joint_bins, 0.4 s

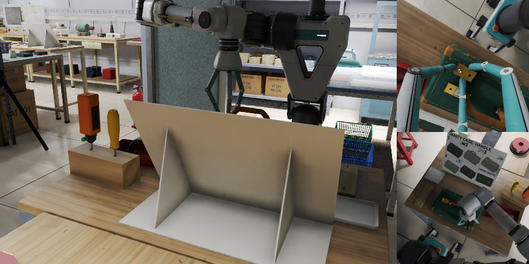R joints 118 62 -105 133 -80 86 157, 346 -188 902, 0 0 -100, -4 100 0, 30, tips 0 -22 199, 19 11 199, -17 9 199. Torso joints 260. Camera 1371 243 1222, -84 -43 -32, -46 89 1

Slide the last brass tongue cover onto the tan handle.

132 128 129 125 134 131 126 21 128 128 128 128 128 128 128 128 128 130
